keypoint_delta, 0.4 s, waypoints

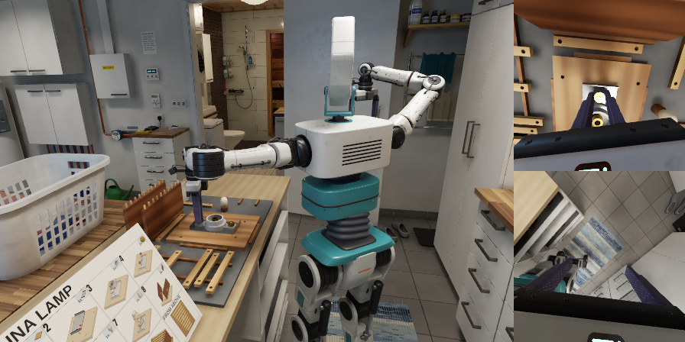R 511 327 1602, 0 100 0, 91 0 42, 128. L -245 584 1144, 0 100 0, 1 0 100, 26. Base. Camera 647, -1 33 94, 100 3 0

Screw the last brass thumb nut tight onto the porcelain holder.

R500500499 L501500503528500473472500523 B499500500
